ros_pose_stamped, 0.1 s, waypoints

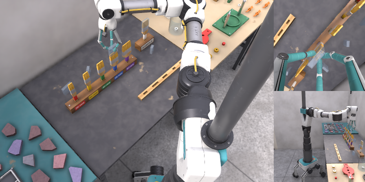R 381 -565 230, -3 2 -100, 87 -49 -4, 12, tips 0 -18 200, 5 6 200, -9 5 197. Base. Camera 185 286 1188, 4 -53 -84, -100 -8 0
pose: {position: {x: 0.3806, y: -0.5647, z: 0.2299}, orientation: {x: -0.862, y: -0.506, z: 0.007, w: 0.018}}
gripper: {position: 0.0118}
thumb: {thumb_x: 0.0000, thumb_y: -0.0184, thumb_z: 0.1996}
index: {index_x: 0.0051, index_y: 0.0064, index_z: 0.1996}
middle: {middle_x: -0.0088, middle_y: 0.0053, middle_z: 0.1973}
base: {forward: 0.0000, left: 0.0000, turn_left: 0.000}

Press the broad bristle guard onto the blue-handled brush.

pose: {position: {x: 0.3804, y: -0.5640, z: 0.2107}, orientation: {x: -0.863, y: -0.505, z: 0.004, w: 0.017}}
gripper: {position: 0.0000}
thumb: {thumb_x: 0.0000, thumb_y: -0.0108, thumb_z: 0.1979}
index: {index_x: 0.0000, index_y: -0.0026, index_z: 0.1966}
middle: {middle_x: -0.0070, middle_y: 0.0044, middle_z: 0.1972}
base: {forward: 0.0000, left: -0.0003, turn_left: 0.000}
